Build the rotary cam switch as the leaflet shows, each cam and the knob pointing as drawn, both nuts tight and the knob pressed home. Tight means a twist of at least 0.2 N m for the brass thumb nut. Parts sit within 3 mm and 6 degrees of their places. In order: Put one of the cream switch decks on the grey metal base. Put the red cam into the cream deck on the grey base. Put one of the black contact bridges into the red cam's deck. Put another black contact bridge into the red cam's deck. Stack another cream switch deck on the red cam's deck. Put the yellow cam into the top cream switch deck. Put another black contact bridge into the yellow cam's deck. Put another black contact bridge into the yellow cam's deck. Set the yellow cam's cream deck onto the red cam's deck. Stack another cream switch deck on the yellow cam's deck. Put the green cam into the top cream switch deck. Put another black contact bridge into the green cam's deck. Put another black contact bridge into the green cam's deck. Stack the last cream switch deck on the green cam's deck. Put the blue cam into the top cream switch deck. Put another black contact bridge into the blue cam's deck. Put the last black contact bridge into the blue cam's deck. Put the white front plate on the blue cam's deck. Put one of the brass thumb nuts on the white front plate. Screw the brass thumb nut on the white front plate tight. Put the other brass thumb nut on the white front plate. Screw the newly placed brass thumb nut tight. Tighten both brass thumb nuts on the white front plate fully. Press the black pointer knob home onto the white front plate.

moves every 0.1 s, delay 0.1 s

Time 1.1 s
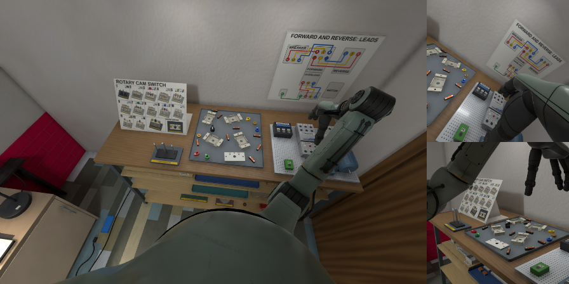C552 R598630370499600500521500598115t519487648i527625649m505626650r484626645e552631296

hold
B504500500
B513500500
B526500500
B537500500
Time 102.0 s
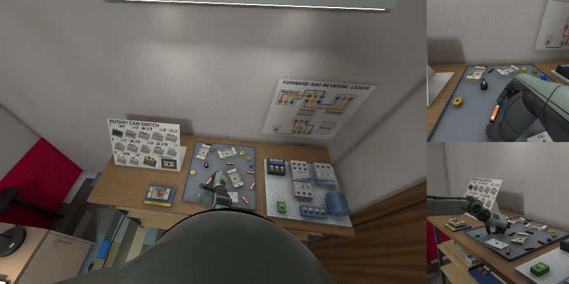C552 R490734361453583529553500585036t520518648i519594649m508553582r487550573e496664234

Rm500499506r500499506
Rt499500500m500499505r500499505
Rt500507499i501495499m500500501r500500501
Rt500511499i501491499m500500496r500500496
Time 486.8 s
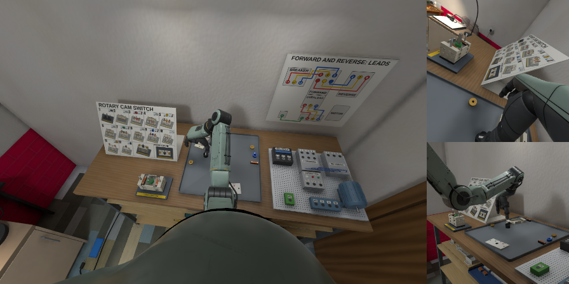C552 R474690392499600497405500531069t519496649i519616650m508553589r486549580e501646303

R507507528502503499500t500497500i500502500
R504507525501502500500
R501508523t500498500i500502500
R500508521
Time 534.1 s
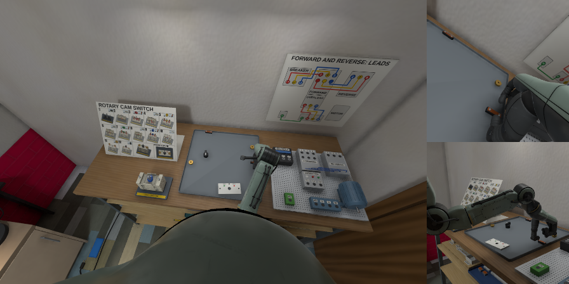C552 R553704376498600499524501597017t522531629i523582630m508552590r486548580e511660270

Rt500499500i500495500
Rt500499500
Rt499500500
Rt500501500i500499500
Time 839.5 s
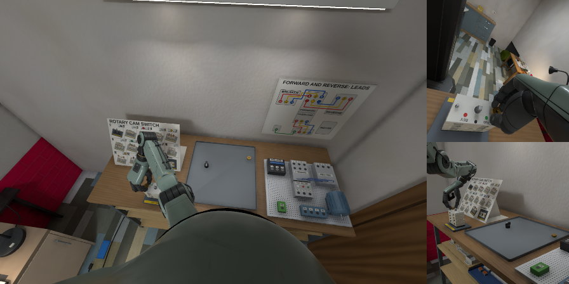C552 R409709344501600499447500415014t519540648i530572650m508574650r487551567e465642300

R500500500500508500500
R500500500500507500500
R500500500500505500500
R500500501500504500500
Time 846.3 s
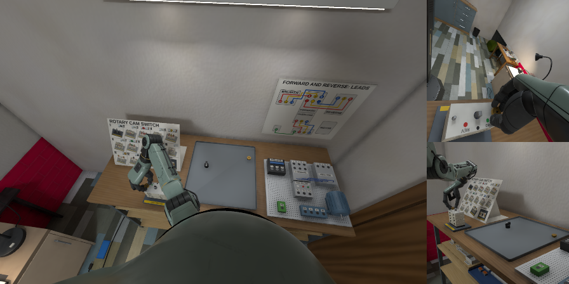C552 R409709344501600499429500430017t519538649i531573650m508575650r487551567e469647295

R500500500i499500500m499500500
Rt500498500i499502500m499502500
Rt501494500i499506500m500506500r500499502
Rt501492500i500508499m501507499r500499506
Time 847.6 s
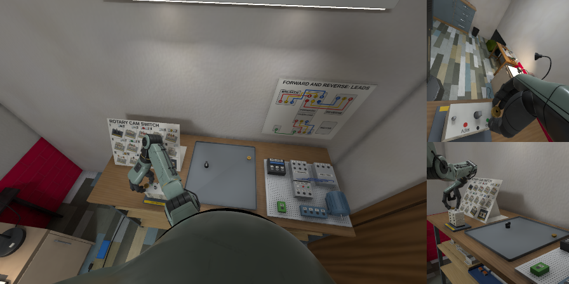C552 R409709344501600499428500430031t519531649i531581650m509581650r487548579e470647294

R501484500
R502480501
R509481504500504500500
R517486508500510500500
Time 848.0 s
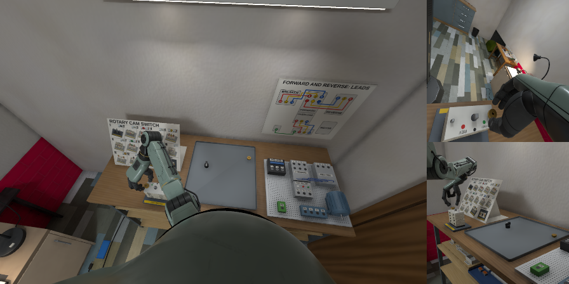C552 R409702344501600499428500430031t519531649i531581650m509581650r487548580e470647294

R524492512500514500500
R529496515500516500500
R532498516500517500500
R532498516500517500500
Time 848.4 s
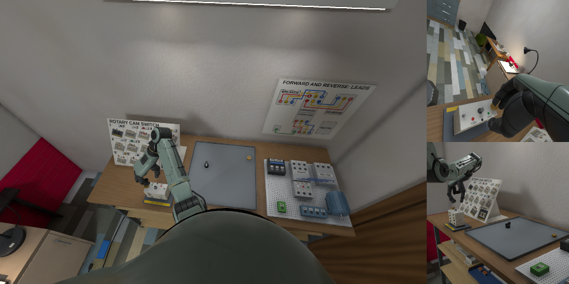C552 R419698349501600499416500445031t519531649i531581650m509581650r487548580e477650292

R531498516500517500500
R531498516500517500500
R531498516500517500500
R532499515500517499500
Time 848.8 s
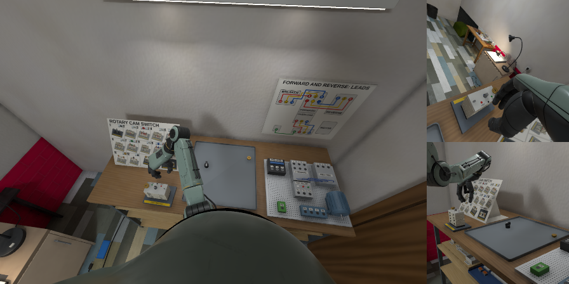C552 R433697356500600499405500470031t519531649i531581650m509581650r487548580e485653289

R533501514500518499500
R533502514500518500500
R534504514500517500500
R535504514500517499500
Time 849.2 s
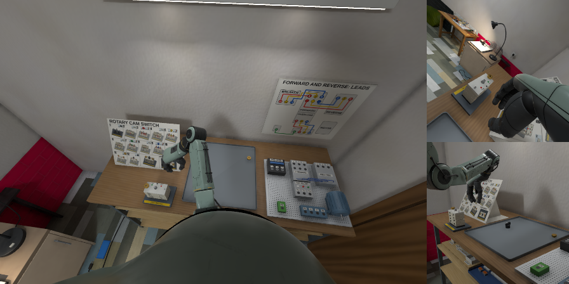C552 R450697364499600498400499500031t519531649i531581650m509581650r487548580e493656285

R535505513501517499500
R535505513501517499500
R535505514500517499500
R535505514500517500500
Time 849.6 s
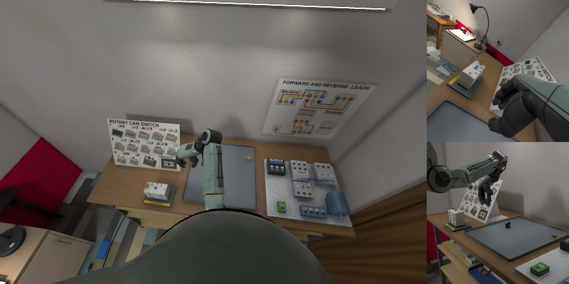C552 R466699370500600498404500526031t519531649i531581650m509581650r487548580e498657282

R535505513500517500500
R535505513500517499500
R535504513501517499500
R534504513501517499500
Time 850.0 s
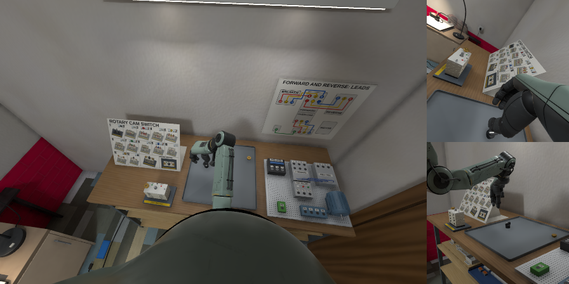C552 R481702376499600498414500551031t519531649i531581650m509581650r487548580e502658280

R534505513500518499500
R535506514500518499500
R538508514501517499500
R540510514501516499500
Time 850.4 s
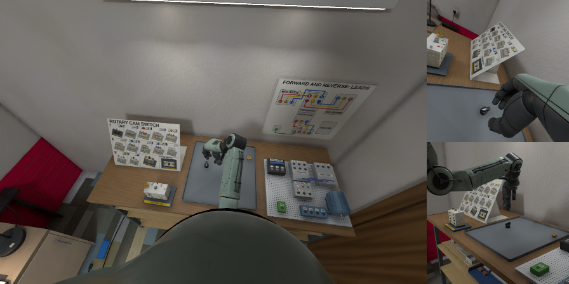C552 R495704382499600498429501570031t519531649i531581650m509581650r487548580e505657280

R541512515500516499500
R541512515500516499500
R541513515501517499500
R542513515501517499500
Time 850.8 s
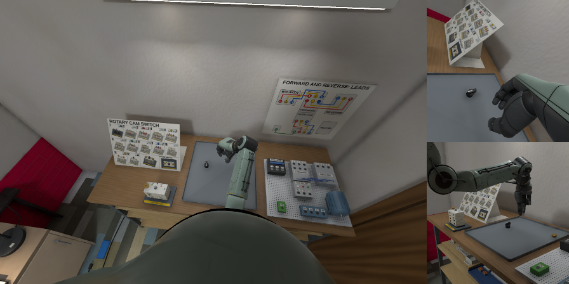C552 R516709389499600498451501587031t519531649i531581650m509581650r487548580e510656283

R542514514501516499500
R542514514501516499500
R540513514500516499500
R537512514500515499500
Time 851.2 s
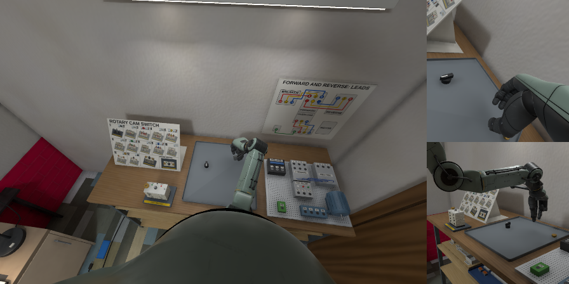C552 R535716395498600499475501597031t519531649i531581650m509581650r487548580e516653288

R532511512501513499500
R525510509501511499500
R518510506501508499500
R511512504501505499500
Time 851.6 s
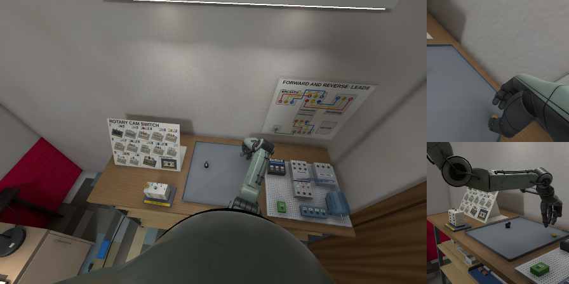C552 R547720399498600499492501600031t519531649i531581650m509581650r487548580e519650292

R507513504500503499500
R505514503500502499500
R504513502500502500500
R503511501500502500500
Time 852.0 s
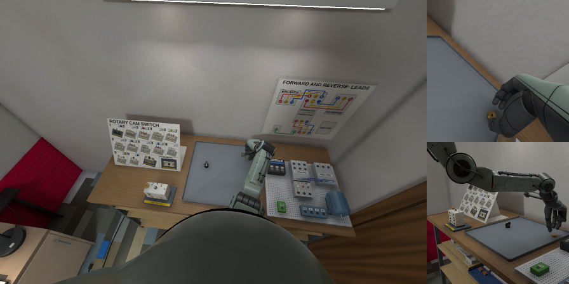C552 R551726401499600499498501600031t519531649i531581650m509581650r487548580e521648295

R502506501
hold
hold
R500502500
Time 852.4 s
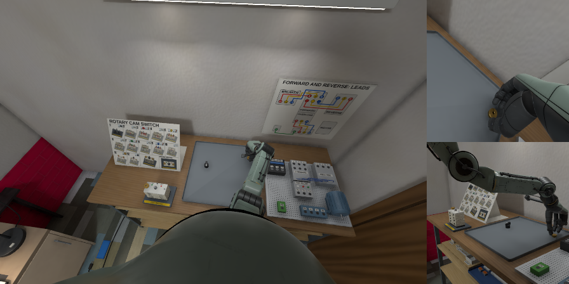C552 R552729401498600499499501600031t519531649i531581650m509581650r487548580e522646296

R500505501
R500507501
R500508501
R500506501
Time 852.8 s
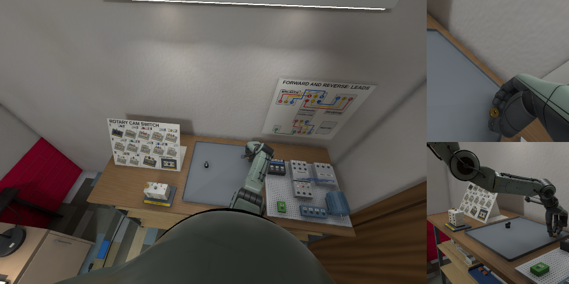C552 R552732401498600499499501600031t519531649i531581650m509581650r487548580e523645298

R500504500
R500504499
hold
R500501500
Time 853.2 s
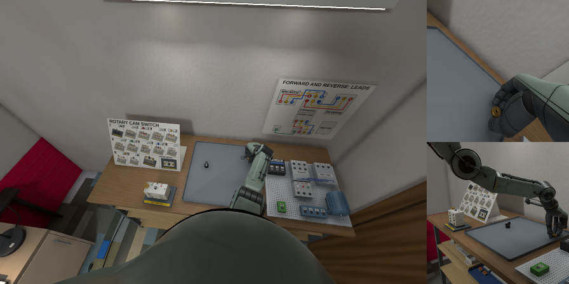C552 R553734402498600499499501600031t519531649i531581650m509581650r487548580e523645298

hold
R500500500
hold
Rt500502500i500499500m500498500
Rt500504499m499498499
R500501500t500501500m500498500
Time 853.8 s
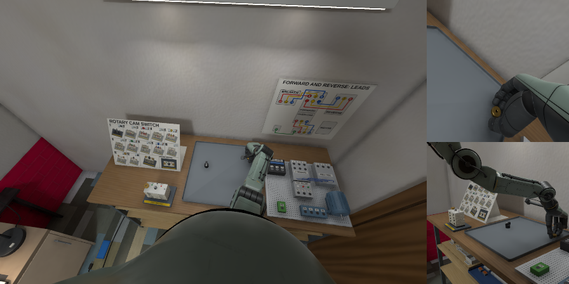C552 R553734402498600499499501600029t519532649i531580650m509580650r487548580e523645299

Rt500503500i500496500m500496500
Rt500503500i500496500m500496500
Rt500504500i500495500m500495500
Rt500504500i500495500m500495500
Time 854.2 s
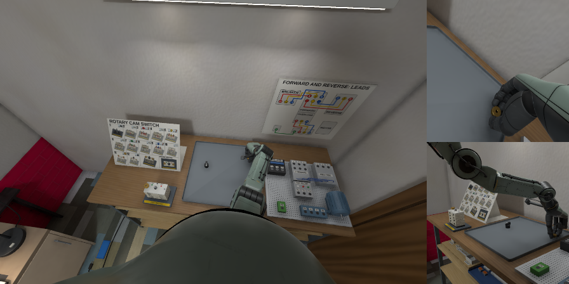C552 R553734402498600499499501600021t520536648i531576650m508576650r487548580e523645299

Ri500495500m500498500
Rt500502499i500499499
Rt501508498i499498499m500497498r500500498
Rt501510497i499497499m500495498r500500496
hold
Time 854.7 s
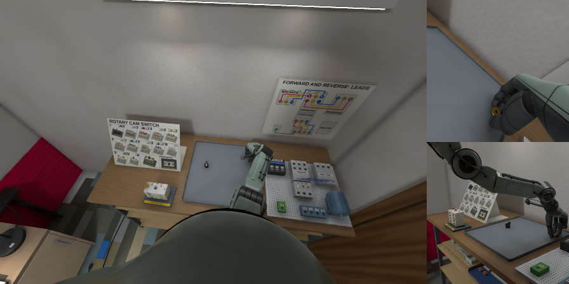C552 R553734402498600499499501600018t520537648i531574650m508574650r487548579e523645299

R500498500t501510497i499495498m499495498r500500496
R500497500t500509498r500500497
R500495500r500500497
R500493500i499495499r500501497
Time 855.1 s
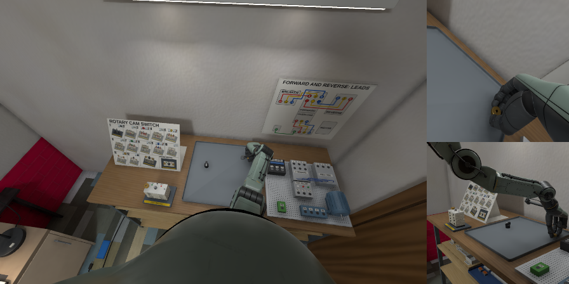C552 R553733402499600499499501600016t520538648i531574649m508574650r487549574e523645298

R500491500
R500491500r500501497
R500494500
Rr500501497
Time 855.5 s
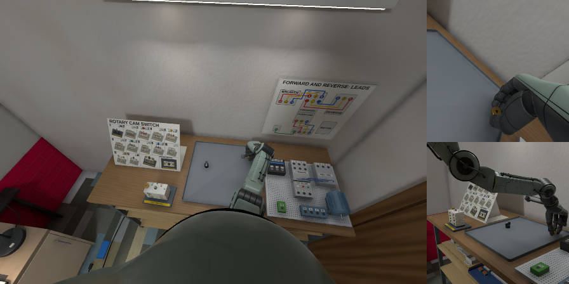C552 R553730402498600499499501600016t519538648i530573650m508574649r487550571e522646297

hold
hold
R498496499r500501499
R495491498501499500500
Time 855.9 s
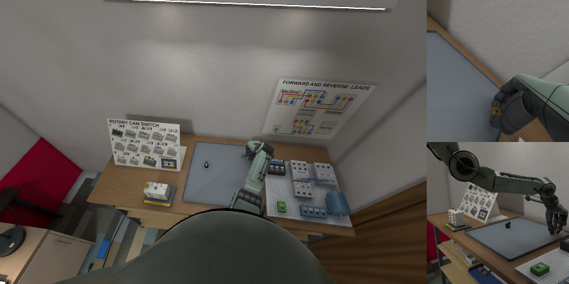C552 R552729401498600499499501600016t519538648i530573650m508574649r487551568e522646297

R491485496500497500500
R488480494500496500500
R483477493500494500500t500510497m500495498
R477479490500490500500t500512497m500494498
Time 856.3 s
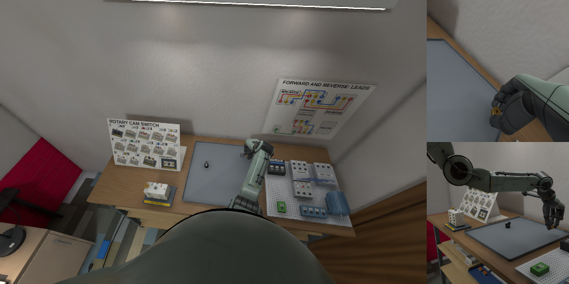C552 R547721399499600500493500600016t519538648i530573650m508574649r487551568e518651291

R471483487500487500500t501513496i499494498m500493497
R467488485499485501500t501514496i499493498
R464491484499484501500t501513496
R464491483499483501500
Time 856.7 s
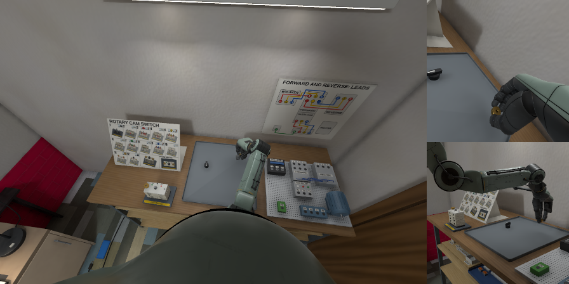C552 R535715394499600500475500597016t519539648i531573650m508574649r487551568e515654286

R464491483499483501500
R463490484500483501500
R463491484500483501500
R463490484499483501500
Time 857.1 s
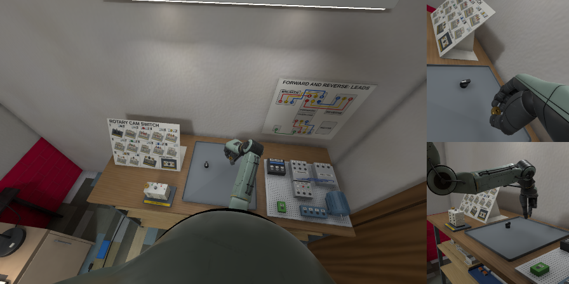C552 R517710386499600500448500586016t519539648i531573650m508574649r487551568e509657280

R463491483499483500500
R463491484499483501500
R463491483499483501500
R464492483499484501500
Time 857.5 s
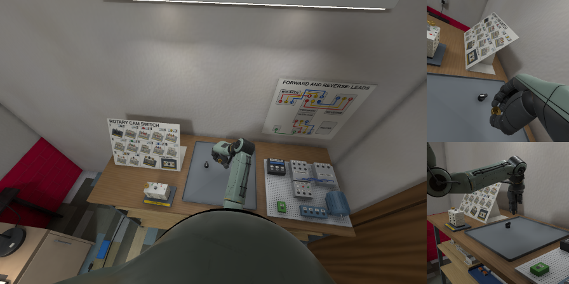C552 R502707379500600499431500572016t519539648i531573650m508574649r487551568e506658277

R465493484500484501500
R467493485500483501500
R470496486499483501500
R472498486499483500500
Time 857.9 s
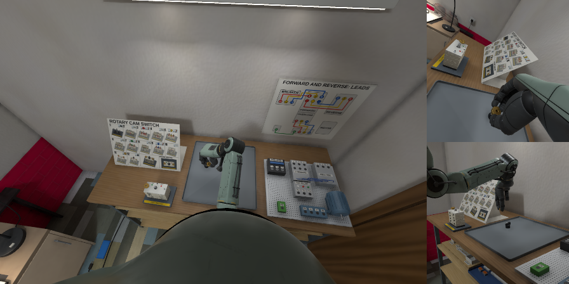C552 R487704372500600500415500552015t519539648i531573650m508574649r487551568e503659275

R473499485499484500500
R473499485499484501500
R473499485499483501500
R474499486500484501500
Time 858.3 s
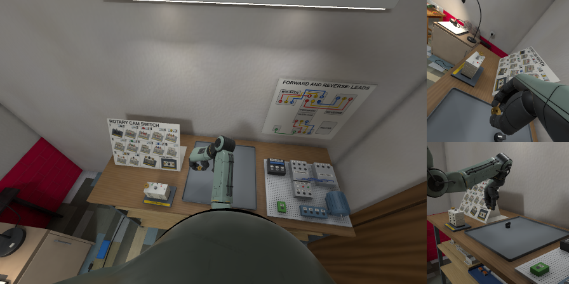C552 R475703365500600499404501529015t519539648i531573650m508574649r487551568e500659276

R474499486500484501500t501511497i499494498m500494498
R474499486499484500500t501510497i499495498
R473499486499484500500t501511497i499494498
R473498486500484501500t501513496i499493498m500493497
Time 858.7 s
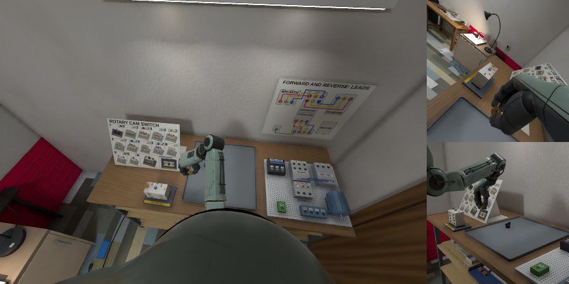C552 R463703359501600499400501505016t519539648i531573650m508574650r487551568e497659277

R473498486500484501500t501512497i499494499
R473498486499484500500t501513496i499493498
R474498486499484500500t501511497i499494498m500494498
R475499486500484501500t501513496m500493497
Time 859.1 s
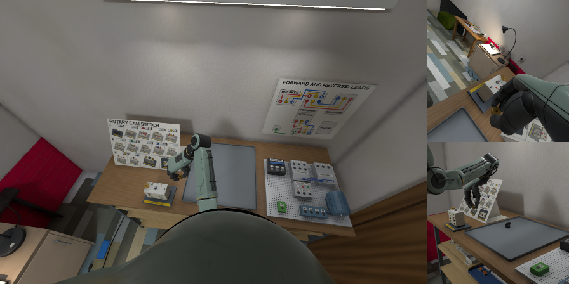C552 R451702352501600499402501480015t519539648i531573650m508573649r487551568e493658279

R478499487500486501500
R482499489499488500500
R484500490499489500500t501511497i499495498m500494498
R485500490500490501500t501508498i499496499m500495499
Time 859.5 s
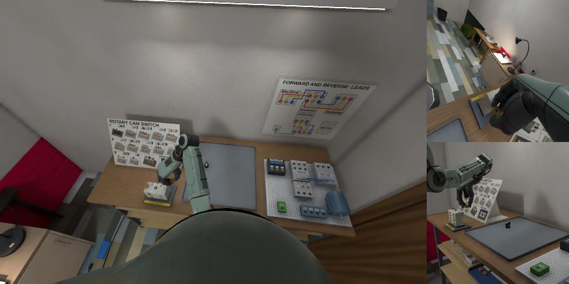C552 R442702347501600499409501460015t519539648i531573650m508574649r487551568e489657281

R486500491500490501500t501510497i499495498m500494498
R487501491500490500500t501508498i499496499m500495498
R488501491500490500500
R488501492499491500500
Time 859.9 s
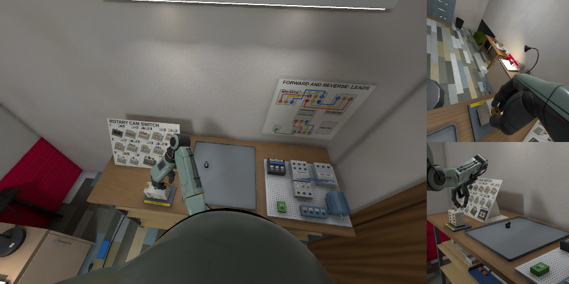C552 R435702342501600499416501446016t519538648i531573650m508574650r487551568e486656282

R491502494499493500500
R495503496500494500500
R498504498500495501500
R499505499500496501500
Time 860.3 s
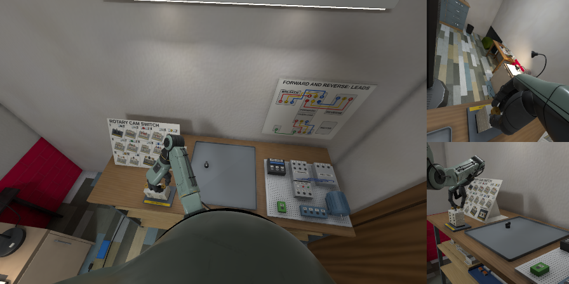C552 R432703340501600499423501437016t520538648i531573650m508574650r487551568e483655283

R500506500500497500500
R500505501500497500500
hold
hold
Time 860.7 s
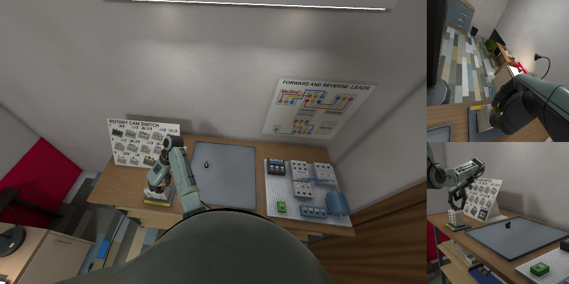C552 R432706340501600499426500433016t520538648i531573650m508574650r487551568e482655285

hold
R500501499500499500500
R500502499500498500500
R500503499500497500500
R499503500
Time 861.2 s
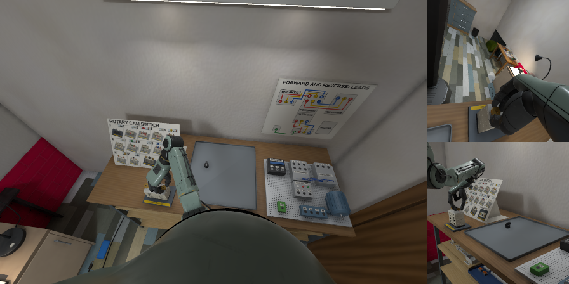C552 R432706340501600499427500432016t520538648i531573650m508574650r487551568e482655285

R500502500500499500500
Rt500506499
Rt500508498i499496499m499496499
hold
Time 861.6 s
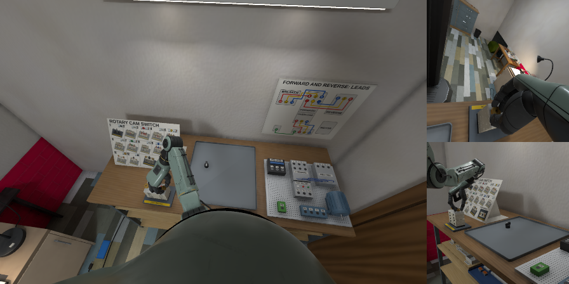C552 R432707340501600499428500430013t519540648i531572649m508572649r487551568e482654285

Ri499495499m500495499
hold
R500500501
R500501501
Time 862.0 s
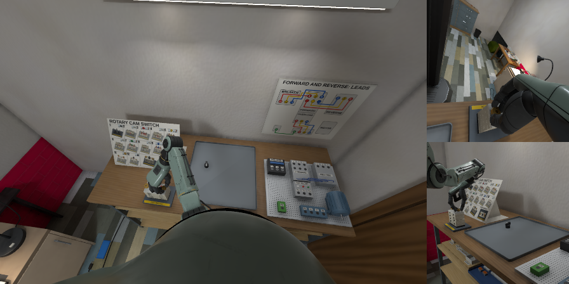C552 R432707340501600499428500430013t519540648i530572650m508572650r487551568e482654285

R500501500
R500501500
R500502500
R500502500
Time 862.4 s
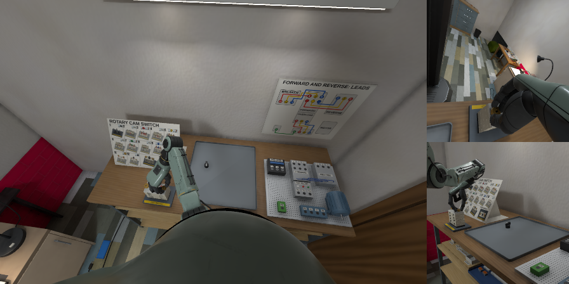C552 R432708340501600499428500430013t519540648i530571650m508572650r487551568e482654285

hold
R500502500
hold
Rt501511497m499495497
R500502500t501512496i499495498m499494497
Rt502514496i499494498
Rm500494498
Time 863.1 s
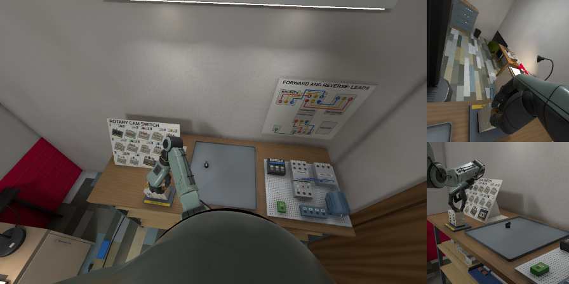C552 R432708340501600499428500430012t519540648i530571649m508571649r487551568e482654286

hold
Rt501513496
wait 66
R500501500500504500500
R501501500500508500500
R501501499500509500500
